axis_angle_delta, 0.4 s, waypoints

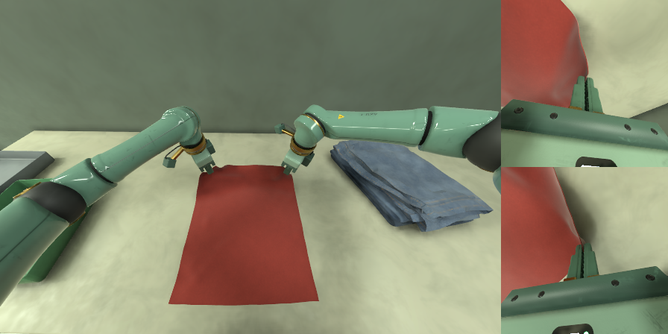R 574 -130 881, 18 12 -98, 84 -53 9, 2. L 576 144 883, 17 -11 -98, 84 53 9, 3. Base. Head 0 46. Camera 175 0 1307, 70 0 -72, 0 -100 0

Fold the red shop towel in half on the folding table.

right position: -3.2 0.0 3.6; rotation: 0.32 -0.59 0.74 8.6; gripper: 0.0
left position: -3.2 0.1 3.5; rotation: -0.37 -0.57 -0.73 8.5; gripper: 0.5
base: 0.0 0.0 0.0
head: 0.0 0.1
